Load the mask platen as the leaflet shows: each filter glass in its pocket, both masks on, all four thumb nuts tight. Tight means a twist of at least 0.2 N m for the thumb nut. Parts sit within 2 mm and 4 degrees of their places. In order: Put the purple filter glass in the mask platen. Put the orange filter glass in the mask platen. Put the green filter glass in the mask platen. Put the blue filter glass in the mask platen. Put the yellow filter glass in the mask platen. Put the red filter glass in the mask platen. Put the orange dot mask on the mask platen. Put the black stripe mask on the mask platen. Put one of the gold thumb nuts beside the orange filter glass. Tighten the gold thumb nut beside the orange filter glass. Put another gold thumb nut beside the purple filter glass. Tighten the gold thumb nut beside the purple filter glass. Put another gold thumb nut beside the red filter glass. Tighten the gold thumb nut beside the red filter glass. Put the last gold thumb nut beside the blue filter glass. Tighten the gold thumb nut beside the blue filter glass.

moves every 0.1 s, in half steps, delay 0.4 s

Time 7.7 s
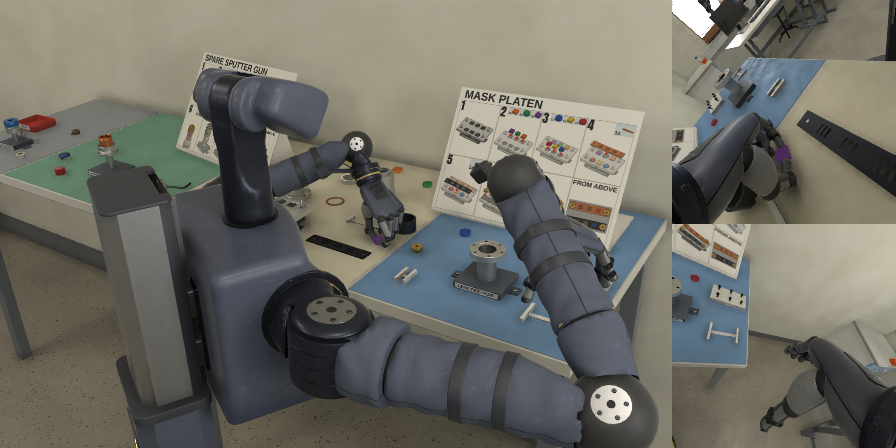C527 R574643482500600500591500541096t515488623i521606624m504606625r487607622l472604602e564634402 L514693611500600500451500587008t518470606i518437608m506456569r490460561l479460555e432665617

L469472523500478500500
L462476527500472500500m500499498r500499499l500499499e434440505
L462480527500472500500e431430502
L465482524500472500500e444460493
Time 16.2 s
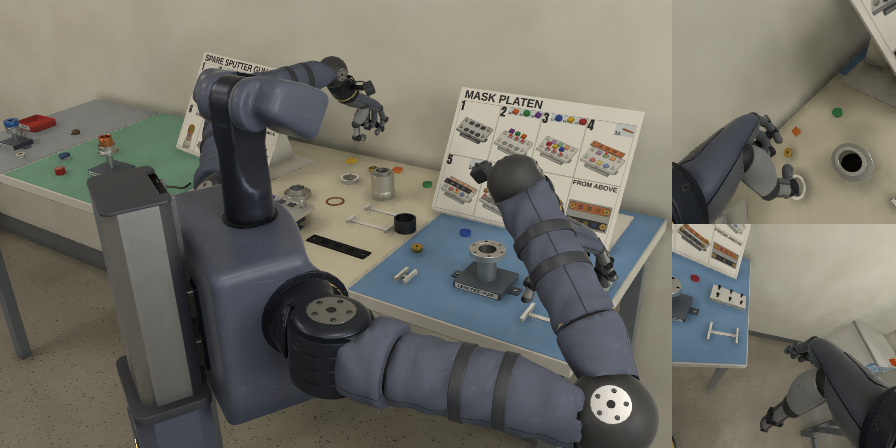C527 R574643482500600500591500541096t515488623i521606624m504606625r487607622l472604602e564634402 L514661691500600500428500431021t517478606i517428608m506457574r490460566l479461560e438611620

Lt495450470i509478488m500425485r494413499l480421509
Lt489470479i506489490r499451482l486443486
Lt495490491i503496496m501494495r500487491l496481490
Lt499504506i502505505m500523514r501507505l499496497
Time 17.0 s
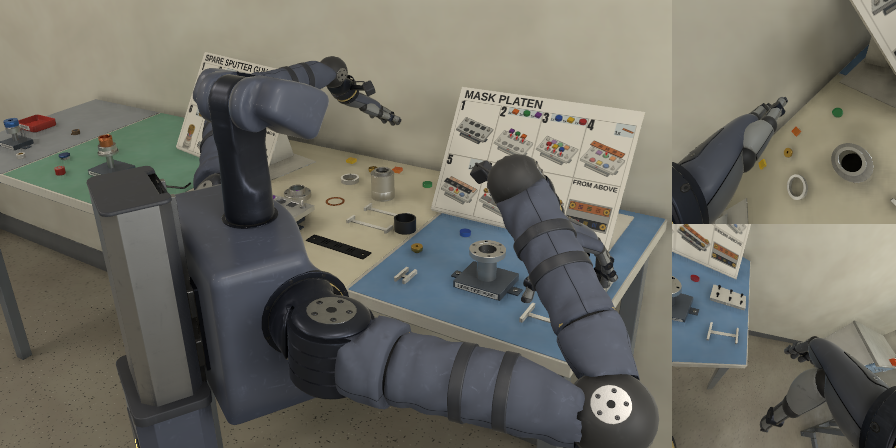C527 R574643482500600500591500541096t515488623i521606624m504606625r487607622l472604602e564634402 L514661691500600500428500431027t562398573i527359599m504353609r483362605l458382590e438611620

Lt490506502i500508503r501507468l508517459
Lt497502500m500500493l503501486
Lt499503500m500499495r500499495l501499495
L499504502t499502500r500499495l500499497
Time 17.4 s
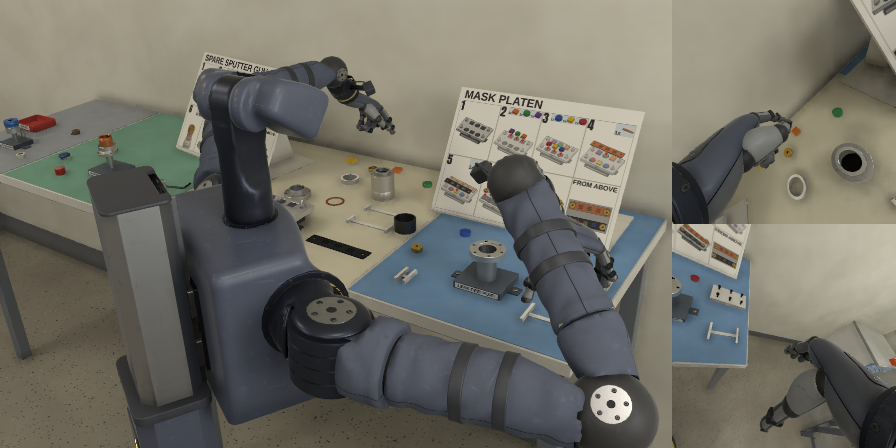C527 R574643482500600500591500541096t515488623i521606624m504606625r487607622l472604602e564634402 L514661691500600500428500431000t539417594i529384619m505460579r489463580l473459584e438611620

L501512504r500500498l500500498
L504526509m500500499r500499499l500500499
L506542516
L509558521
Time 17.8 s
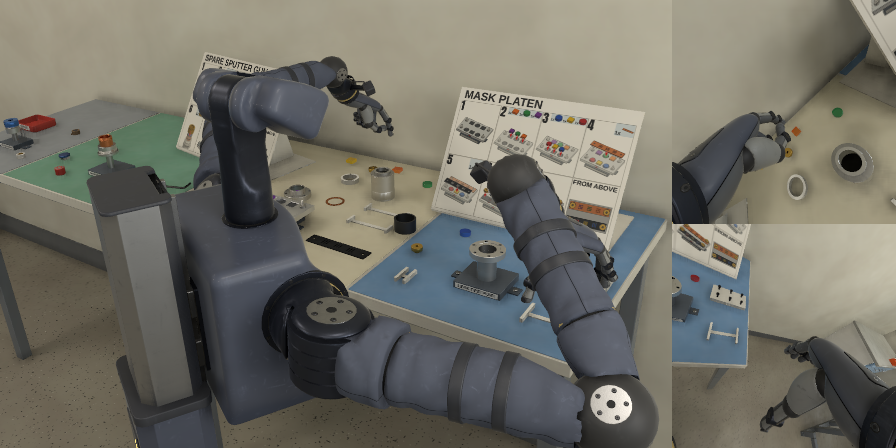C527 R574643482500600500591500541096t515488623i521606624m504606625r487607622l472604602e564634402 L514661691500600500428500431000t533421594i529390621m506460565r490463561l478463557e438611620

L513572528
L513574528
L510570524e545526502
L508556517e544512498
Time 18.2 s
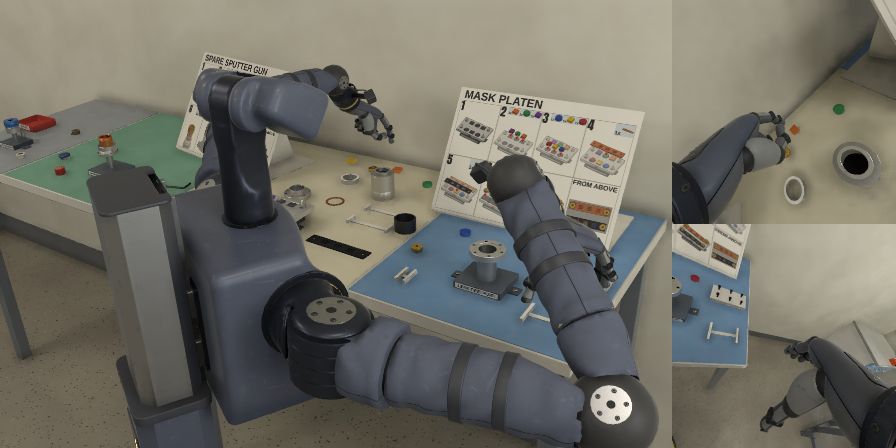C527 R574643481500600500591500541096t515488623i521606624m504606625r487607622l472604602e564634402 L515668693500600500428500431000t533422595i529390621m506460564r490462559l478463555e441613621

L506536510e536502495
L501518504e526494497
L499506502
hold
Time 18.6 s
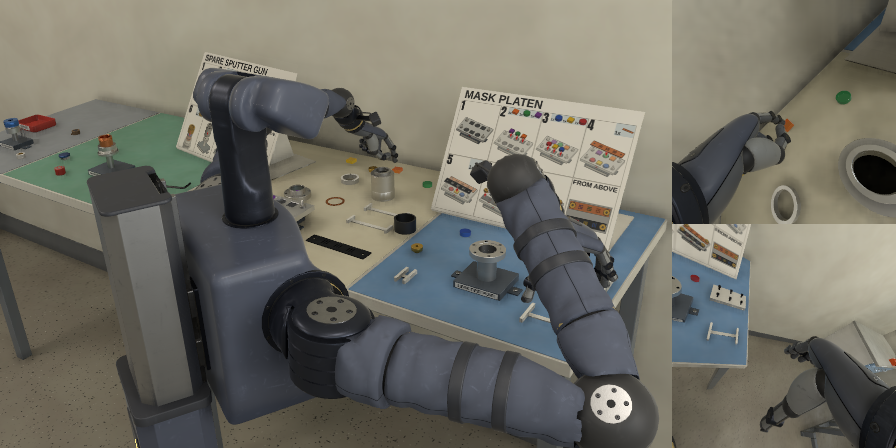C527 R574643482500600500591500541096t515488623i521606624m504606625r487607622l472604602e564634402 L518684699500600500428499431000t533422595i529390621m506460564r490462559l478463555e451619622

hold
hold
L500502500
L500504500
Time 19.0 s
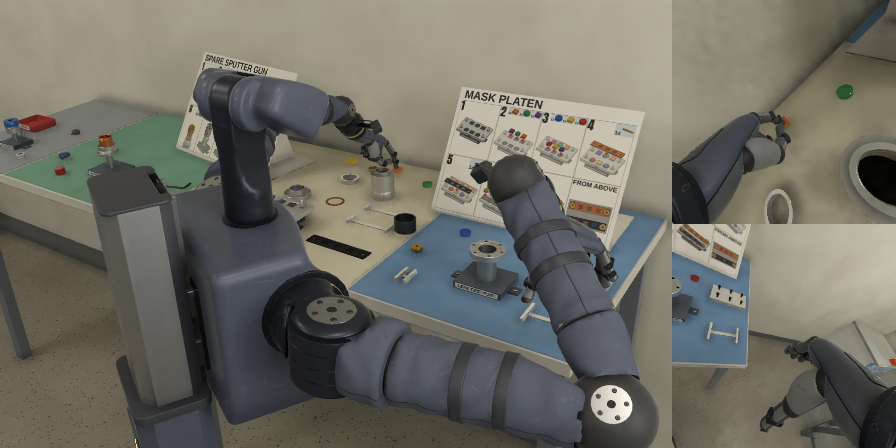C527 R574643482500600500591500541096t515488623i521606624m504606625r487607622l472604602e564634402 L518688700500600500428500431000t533422595i529390621m506460564r490462559l478463555e457619621

L500506500i500501501
L500506500
L500506500
L500508500i499500500
L496508493
L492508485
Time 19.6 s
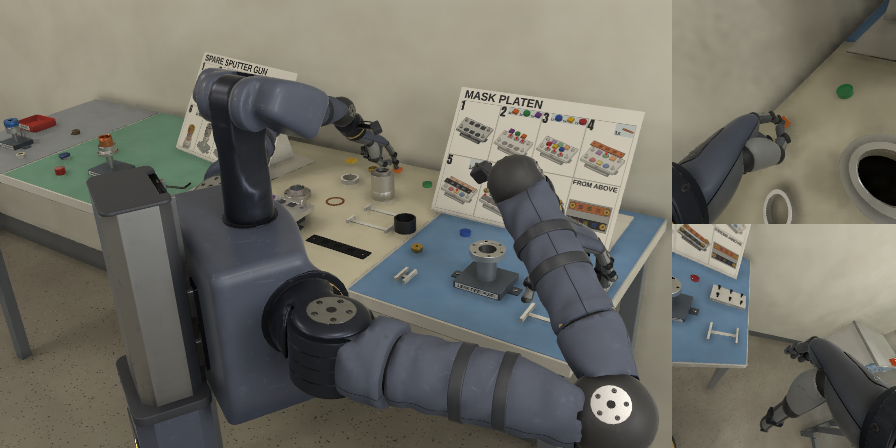C527 R574643481500600500591500541096t515488623i521606624m504606625r487607622l472604602e564634402 L518688700500600500428500431000t533422595i529390621m506460564r490462559l478463555e457620621

L489506478
L488506474i501504502
L488508474
L488508474i501505502
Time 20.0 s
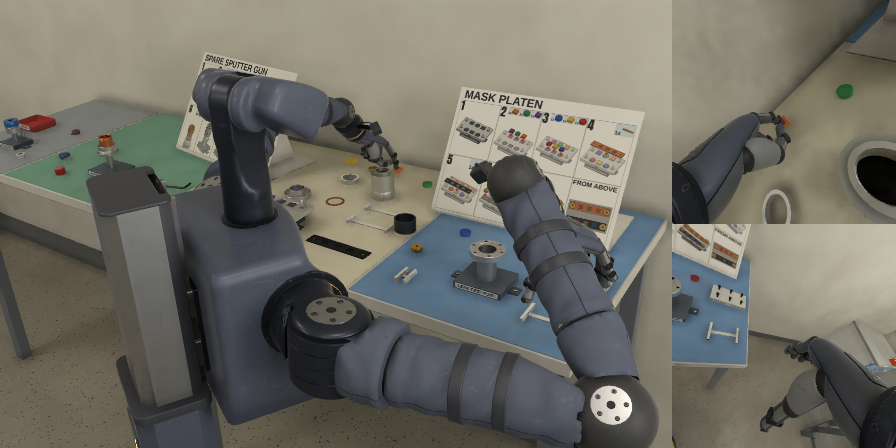C527 R574643481500600500591500541096t515488623i521606624m504606625r487607622l472604602e564634402 L518688699501600501428501431000t533422595i528389621m506460564r490462559l478463555e456619621

L488510476
L489510480i500506502
Li500507503
L495510495i500508503
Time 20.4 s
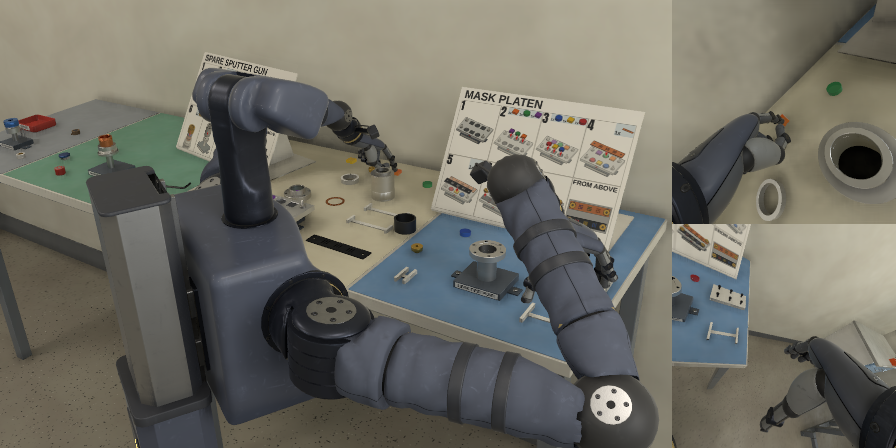C527 R574643481500600500591500541096t515488623i521606624m504606625r487607622l472604602e564634402 L516689695501600501428501431000t533422595i529387620m506460564r490462559l478463555e450614621

Li500509503
Li500508503
L497510497i500509503
L499504498496500505500
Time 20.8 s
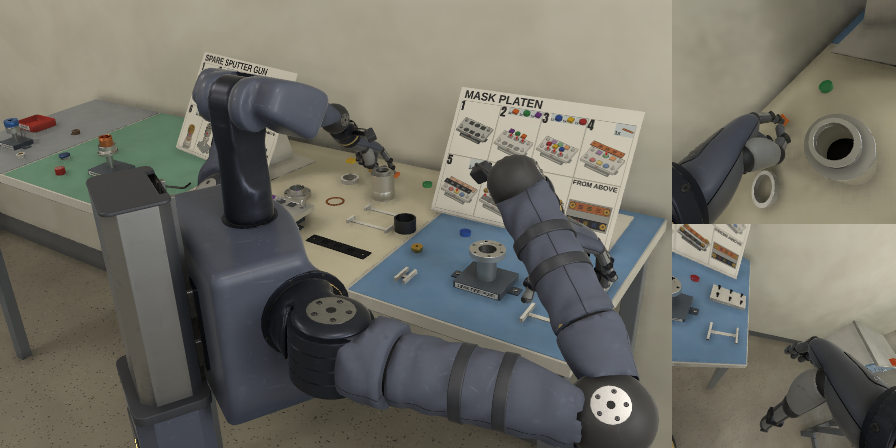C527 R574643481500600500591500541096t515488623i521606624m504606625r487607622l472604602e564634402 L515689691502600501428502431000t533422595i529387620m506460564r490462559l478463555e447611620

L501496498494500507500i499509503
L512488503494494507500i499508503
L526482509496484505500
L538478512499476504500i499501500
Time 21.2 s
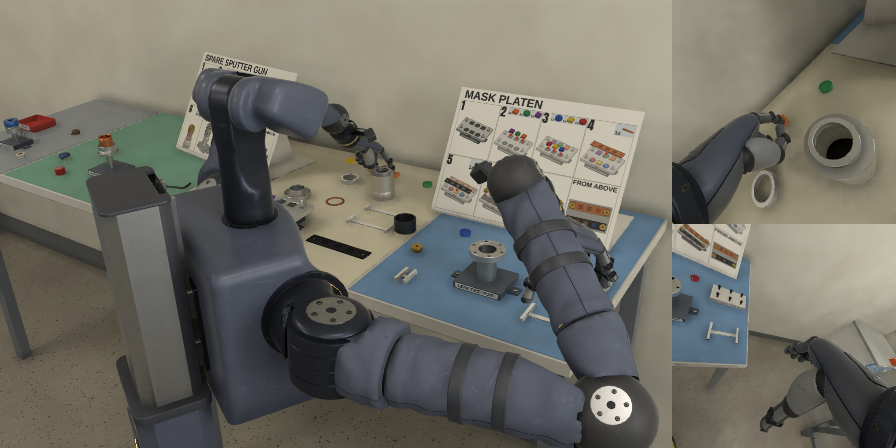C527 R574643481500600500591500541096t515488623i521606624m504606625r487607622l472604602e564634402 L515689691502600501428502431000t533422595i529388621m506460564r490462559l478463555e447611620

L542476513501470502500i500495498
L536480512502472501500i500494498
L529486508500480500500i501495498
L517492505500490500500
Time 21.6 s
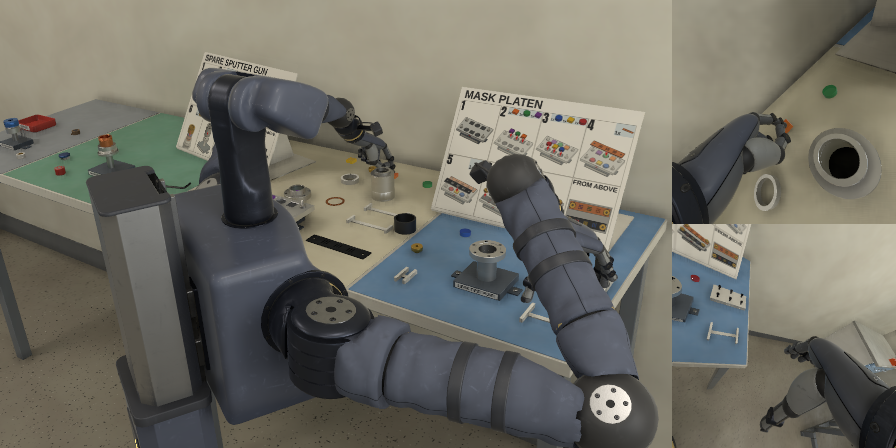C527 R574643482500600500591500541096t515488623i521606624m504606625r487607622l472604602e564634402 L517686692499600498432498427000t533422595i529397624m506460564r490462559l478463555e452610619

hold
L499498502
hold
hold
